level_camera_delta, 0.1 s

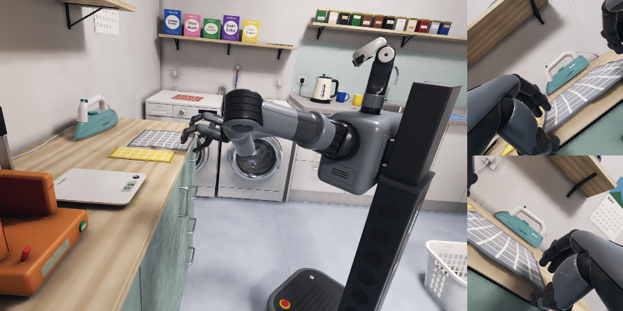R -138 361 1194, -66 75 7, -74 -66 7, 39, tips 17 19 124, 26 75 125, 6 75 124, -15 75 121. L -136 361 1012, -65 75 7, 75 66 -8, 39, tips 17 -19 123, 26 -75 125, 6 -75 124, -15 -75 121. Camera 1282, 3 36 93, 100 -9 0

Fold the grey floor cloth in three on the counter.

R499505498499500501501t500500500i500501500m500501500r500500500 L499505499500499500499t500500500i500499500m500500500r500500500
